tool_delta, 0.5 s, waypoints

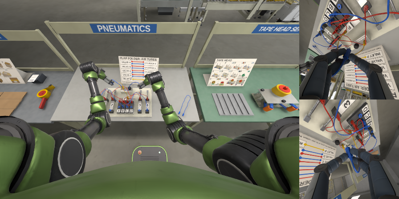R -76 665 516, -64 76 13, -48 -27 -83, 4, tips 0 -11 144, 12 11 146, -12 9 146. L -323 667 555, 47 88 5, -59 27 76, 0, tips 0 7 143, 12 -15 147, -12 -5 144. Base. Head 0 60. Camera 937, 0 87 50, 100 0 0

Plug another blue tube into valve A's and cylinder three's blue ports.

R523522508476512542496t500509496i500491496m500493497 L528464503516537478500t500487494i500516494m500507497 B500500500
